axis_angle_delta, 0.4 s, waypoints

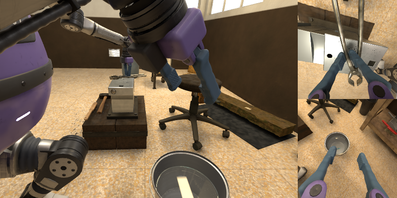R 462 -57 468, 54 38 -75, 58 -82 0, 60. L 311 731 281, 0 -2 -100, 47 -88 1, 10. Camera 373 -298 548, 8 92 -39, 100 -7 3

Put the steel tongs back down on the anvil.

right position: 0.0 0.0 0.0
left position: -0.2 0.4 -2.1; rotation: 0.58 0.80 0.14 1.0; gripper: 0.0
